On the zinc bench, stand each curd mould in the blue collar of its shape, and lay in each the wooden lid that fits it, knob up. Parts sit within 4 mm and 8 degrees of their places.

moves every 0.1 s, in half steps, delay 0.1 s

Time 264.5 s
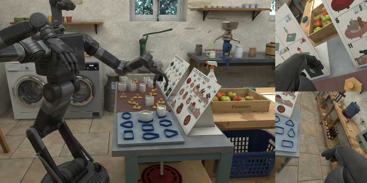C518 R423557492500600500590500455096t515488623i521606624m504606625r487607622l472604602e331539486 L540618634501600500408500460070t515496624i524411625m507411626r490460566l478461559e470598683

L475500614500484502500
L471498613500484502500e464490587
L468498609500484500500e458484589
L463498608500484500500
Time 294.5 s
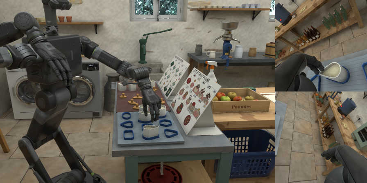C518 R426557455500600500589500455096t515488623i521606624m504606625r487607622l472604602e334539450 L516619514505600501452501588067t515494625i524412626m506412625r490460566l479460559e484585613

L507496618500490502500e507504608
L503498619500490502500
L501500619500490502500
L499500620500490502500
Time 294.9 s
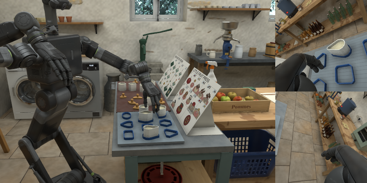C518 R426557455500600500589500455096t515488623i521606624m504606625r487607622l472604602e333539450 L518619537504600501446501584072t515497625i524410625m506410625r490460566l479461559e484586635

L497500620500490502500
L495500619500490502500
L493500619500490502500
L489498618500490502500
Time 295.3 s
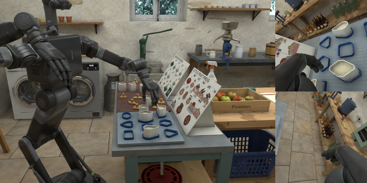C518 R426557455500600500589500455096t515488623i521606624m504606625r487607622l472604602e333539450 L517619561504600502440501580072t515497625i524410625m506410625r490460566l479461559e478584657

L486500617500490502500
L484500615499490502500
L481500614499488502500
L479498615500488502500
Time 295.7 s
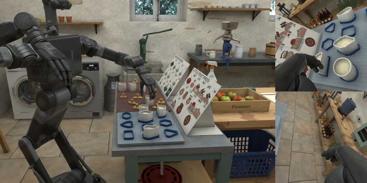C518 R426557455500600500589500455096t515488623i521606624m504606625r487607622l472604602e333539450 L514619588502600501433501574072t515497625i524410625m506410625r490460566l479461559e468575679

L475498614500490502500
L473498614500490502500
L470500611500490502500
L468500611500490502500
